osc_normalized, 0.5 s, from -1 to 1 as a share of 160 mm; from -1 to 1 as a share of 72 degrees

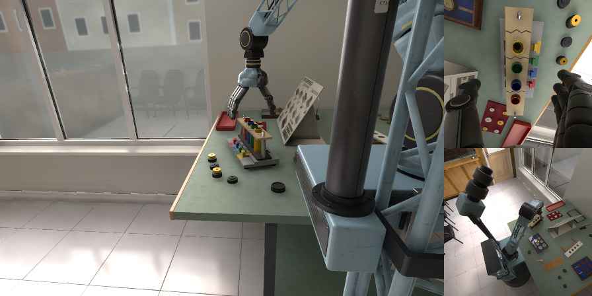R 615 346 187, -1 2 -100, -30 95 3, 152, tips 0 -90 176, 30 87 178, 0 86 179, -30 88 178. Base. Camera -404 338 441, 92 13 -38, 12 -99 -5

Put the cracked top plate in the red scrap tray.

[0.002, 0.002, -0.134, 0.000, 0.000, 0.000, -0.55, 0.000, 0.075, 0.004, 0.000, -0.106, 0.003, 0.000, -0.114, 0.004, 0.000, -0.109, 0.003, 0.000, 0.000, 0.000]
